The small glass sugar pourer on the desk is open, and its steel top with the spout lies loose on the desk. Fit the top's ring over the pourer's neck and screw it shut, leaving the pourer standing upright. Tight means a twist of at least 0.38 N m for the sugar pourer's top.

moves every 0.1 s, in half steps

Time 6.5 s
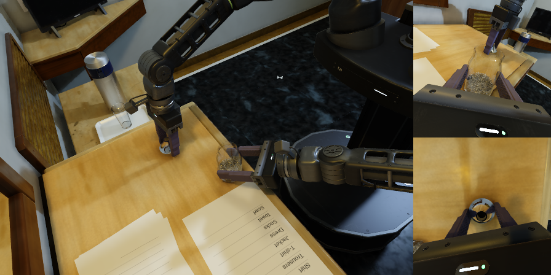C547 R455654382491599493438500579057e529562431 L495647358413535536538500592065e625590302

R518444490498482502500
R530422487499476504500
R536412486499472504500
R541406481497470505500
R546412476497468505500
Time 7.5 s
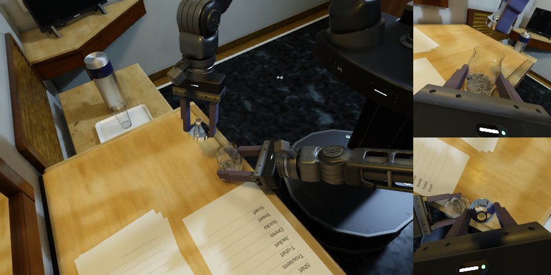C547 R484624365488598482406494533057e542528439 L495647358413535536538500592065e625590303

R588504455497470505500
R576504463498474502500
R559504471498482502500
R534502485498490500500
hold
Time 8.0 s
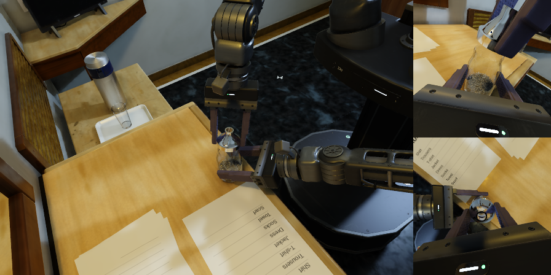C547 R499625357489597478402492516057e547524438 L495647358413535536538500592065e625590303

hold
R500498502
R502500502
R502510502
R504522501
R502520500
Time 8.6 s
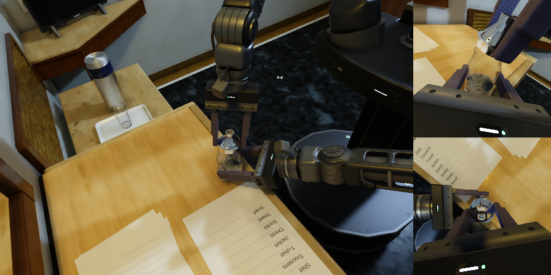C547 R500628357489597478402493516057e546525438 L495647358413535536538500592065e625590303

R500512498
R498506498
R498504498
R495504495
R494504493500500500500
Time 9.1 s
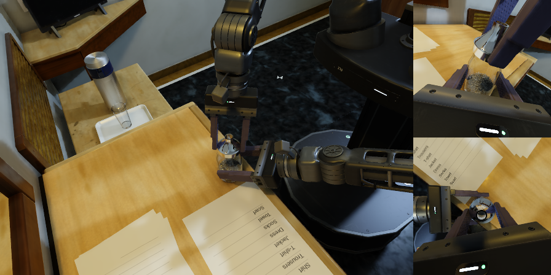C547 R499630356489597479402492516057e546526436 L495647358413535536538500592065e625590303

R495504495503500497500
R499502496507500492500
R500500498509500492500
R502502500509500492500
R504502501507500492500
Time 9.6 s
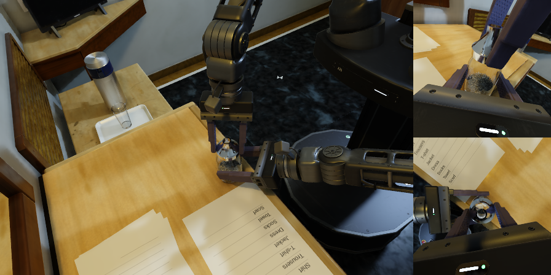C547 R498631356496599486401498515057e544531432 L494647358413535536538499593065e625590303

R505504503505500495500 L503498505
R505502503
hold
hold
hold
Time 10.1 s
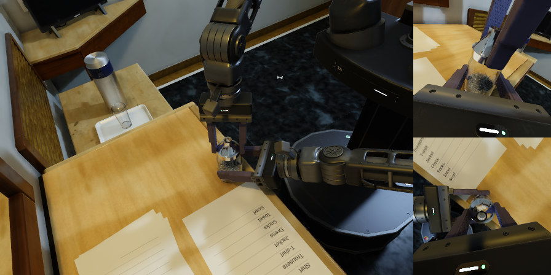C547 R498631356498599488401499515056e543533431 L495647358413535536538499593065e625590302

hold
hold
hold
R502500502500500498515
R502498502502498498514
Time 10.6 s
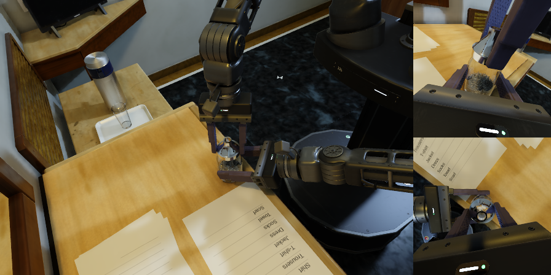C547 R498631356498599488401500515057e543533431 L495647358413535536538499593065e625590302

R502498502514490497500
R502498502524478499500
R502498500516450501500
R500498502506424501500
R499498504500414500500
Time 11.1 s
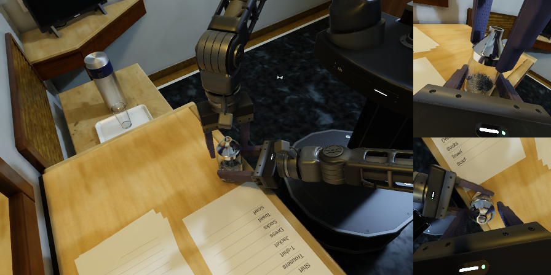C547 R499631356500600500405500470070e542539425 L495647358413535536538500592065e625590302

R500500502500410500500
R500500502500410500500
R502498502500410500500
R502498502498412500500
R502498502498412500500
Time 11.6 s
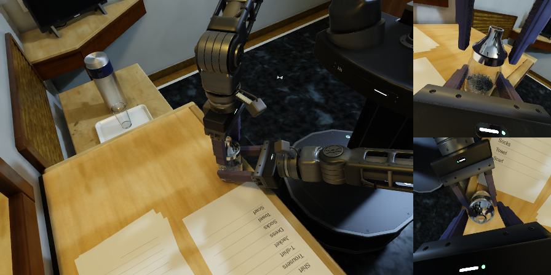C547 R499631356500600500460500408070e539541427 L495647358413535536538500592065e625590302

R500498502500410500500
R500500502500416500500
R500498500500448500500
R500498502
hold
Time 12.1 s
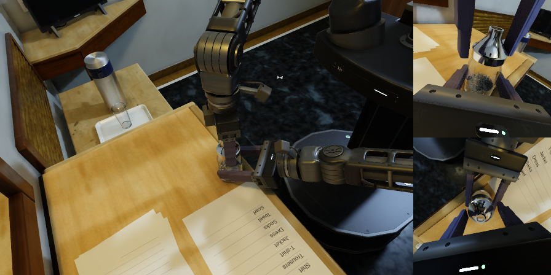C547 R499631356500600501509500400070e538543428 L495647358413535536538500592065e625590302

R502498502498500500460
R502498502498500500460
R500500502500500500460
R500500502
hold
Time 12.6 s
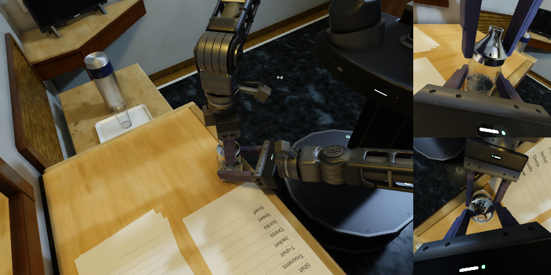C547 R498631356500600500509500400058e537543428 L495647358413535536538500593065e625590302

R502498502500500500460
R504498499500500500490
R504498499498500500490
R502498502498500500490
hold
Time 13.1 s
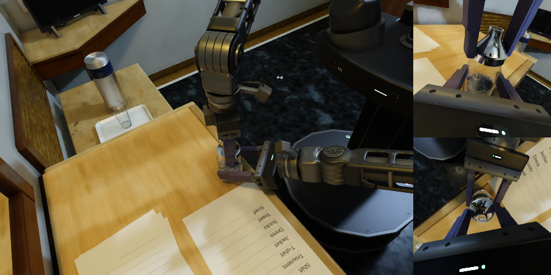C547 R498631356500600500509500400057e538543429 L495647358413534536538500593065e626590302

R502498500
hold
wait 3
R502498502500532500500
R502498502500568500500
R500498502500590500500
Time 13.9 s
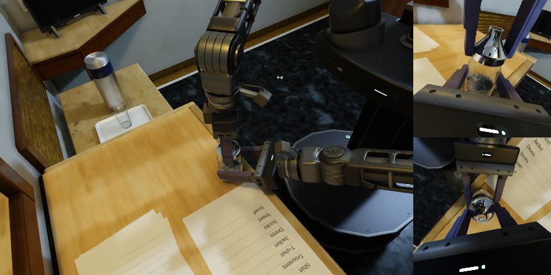C547 R498632356500600501484500401057e538542428 L495647358413534536538500592065e626590302

R500498502498602500500
R502498502498608500500
R502498502500608500500
R502498502500608500500e508498490
R502498502500610500500
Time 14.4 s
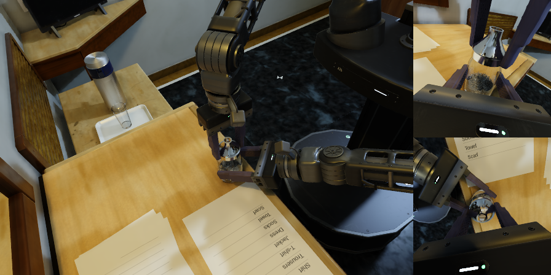C547 R498632356500600500408500461057e541539426 L495647358413535536538500592065e626590302

R502498502500610500500
R502498502500608500500
R502498502500608500500
R502498500498608500500
R504498499498608500500
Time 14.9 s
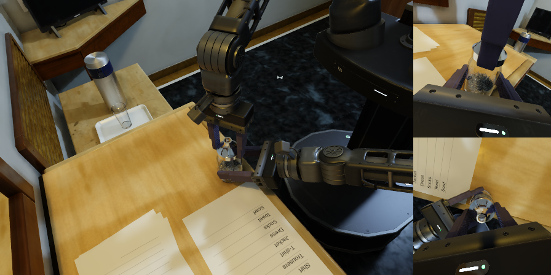C547 R499632356500600500420500560057e545537422 L495647358413535536538500592065e625590302

R504498499500608500500
R504498499500610500500
R502498500498610500500
R502500500498608500500
R502500500498608500500
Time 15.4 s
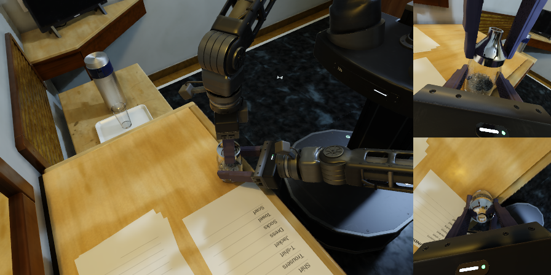C547 R499632356500600501512500599057e550536418 L495647358413535536538500592065e625590302

R502500500498608500500
R502500500498608500500
R502500500500608500500
R502500500500608500500
R502500500498606500500
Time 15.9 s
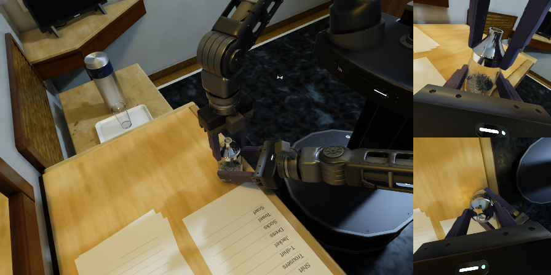C547 R499632356500600501591500540057e554536414 L495647358413535536538499592065e626590302

R500500502498600500500
R500502500498590500500
R501502504500576498500
R501502504500548500490
R501502504500522500490
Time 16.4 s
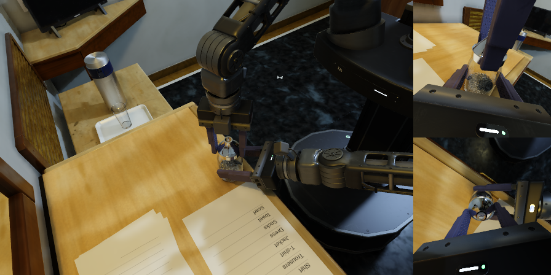C547 R499632355500600500596500473057e557536411 L495647359415535540542500591065e625590302

R501502504500510500490
R501502504500508500490 L497498497500490502500
hold
hold
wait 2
R501502506500508500517 L498498498500492502527
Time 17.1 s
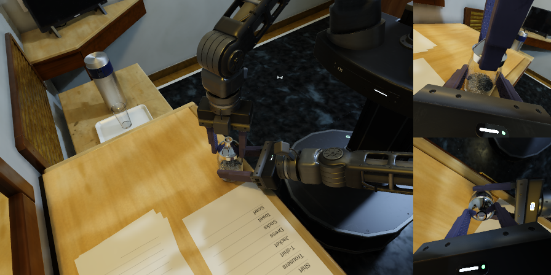C547 R499632355500600500596500472057e557536411 L495647359415535539542500591065e626590302

hold
hold
hold
hold
hold
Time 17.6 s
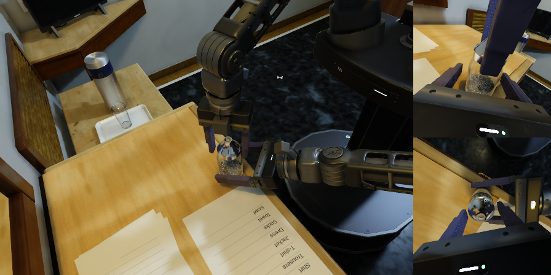C547 R499633356500600500595500469074e557536411 L495647358413534537539500592092e626591303

hold
hold
R500488502 L512496497
R500470502 L529490490
R503448505500500500506 L548480484500500500504
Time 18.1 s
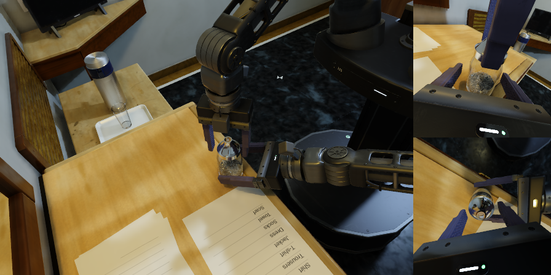C547 R499630356500600500595500469074e558535411 L497646357413534536538500592092e629590302

R508434510 L563472478
R519432521500500500509 L568470475498500500506
R532438534 L569472477
R537450539 L563476480500500500506
R535466538 L549480481
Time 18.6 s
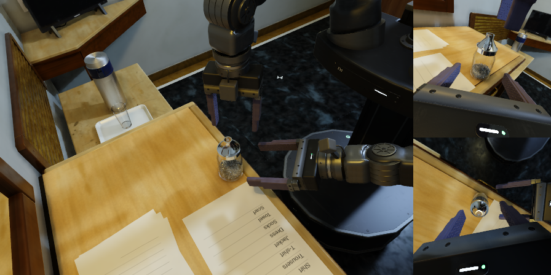C547 R505613362499600499595500469083e564522419 L515639350413535535538500593100e648583299

R522480528 L530486487
L513494495
R501498504502500498505
hold
hold
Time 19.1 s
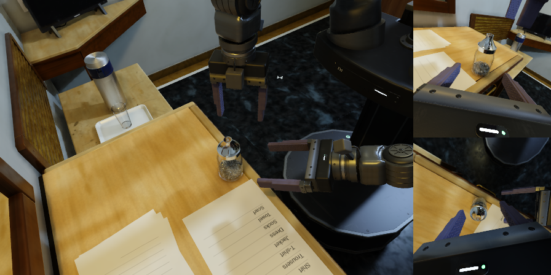C547 R507611365500600500595500469086e566519421 L519637348413534536538500593100e653582299

hold
R503500503500500500497
hold
R500498502
R500498502500500500507
